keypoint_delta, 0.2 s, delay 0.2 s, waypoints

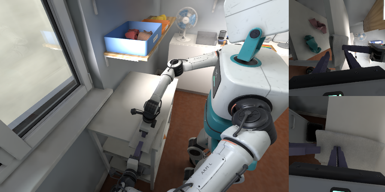R -20 744 489, -16 98 6, 33 -1 95, 4. L -41 761 411, 23 31 92, 10 -95 29, 59. Base. Camera 1545, -2 66 75, 100 2 0

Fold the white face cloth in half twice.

R500501500498500497501500505 L501497503497531490502477505 B500500500
